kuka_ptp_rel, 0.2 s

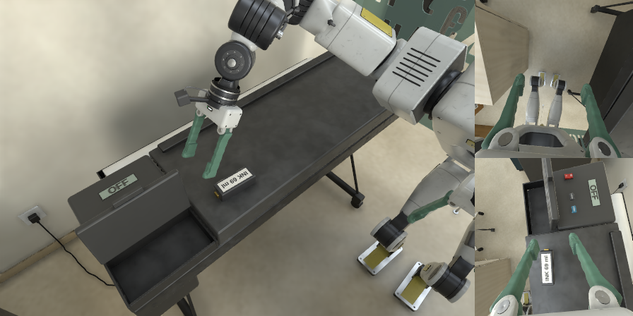R joints -2 122 64 96 -76 9 127, 706 -473 192, 49 3 -87, 1 -100 -3, 68. L joints 170 4 -85 107 -84 39 -162, 439 -7 175, -3 0 -100, 0 -100 0, 124. Torso joints 175. Camera 922 -59 765, -39 -49 -78, -77 63 -1

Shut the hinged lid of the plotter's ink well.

R: PTP_REL {A1 0.85, A2 7.89, A3 -8.11, A4 -8.46, A5 5.54, A6 2.48, A7 -2.88}
L: PTP_REL {A1 0.18, A2 -0.07, A3 0.03, A4 -0.17, A5 -0.10, A6 0.15, A7 -0.10}
SET_torso({t1 -1.1})
